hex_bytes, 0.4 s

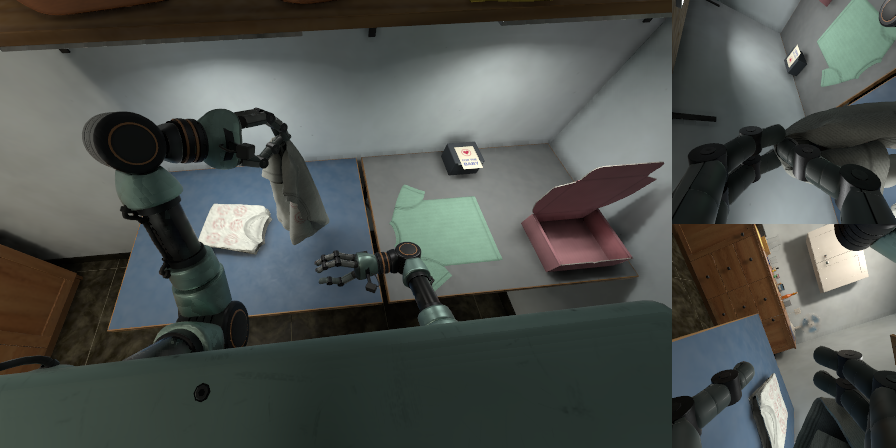R -35 684 232, -99 4 -17, -8 -96 27, 50, tips 0 -34 145, 12 33 146, -12 33 146. L -105 349 377, 64 51 58, -18 83 -53, 0, tips 0 3 142, 12 -7 145, -12 -7 145. Base. Camera 1630, 0 87 49, 100 0 0

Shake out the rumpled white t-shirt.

7BF9637DC4EE71F70B9A8800800800800800800800800800800800800800800800FFF800800800800800800800800800800800800
